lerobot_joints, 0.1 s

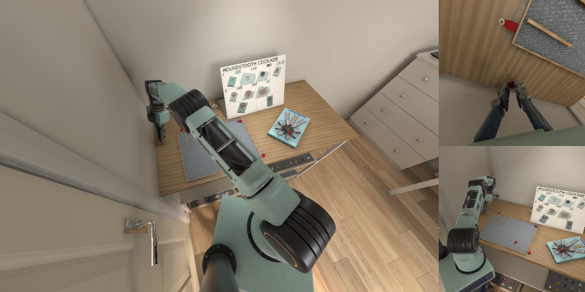R joints -54 76 -5 41 23 71 64, 373 571 52, -29 11 -95, -36 -93 0, 15. Torso joints 430. Base. Camera -14 150 731, 50 11 -86, 22 -98 0
{"j1.pos": -53.7, "j2.pos": 75.6, "j3.pos": -5.0, "j4.pos": 40.8, "j5.pos": 23.4, "j6.pos": 70.7, "j7.pos": 64.4, "grip.pos": 11, "t1.pos": 430.5, "forward.pos": 0.0, "left.pos": 0.0, "turn_left.pos": 0.0}

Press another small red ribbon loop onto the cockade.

{"j1.pos": -53.6, "j2.pos": 75.7, "j3.pos": -5.0, "j4.pos": 40.6, "j5.pos": 23.4, "j6.pos": 70.8, "j7.pos": 64.4, "grip.pos": 0, "t1.pos": 430.5, "forward.pos": -0.1, "left.pos": -0.2, "turn_left.pos": 0.0}
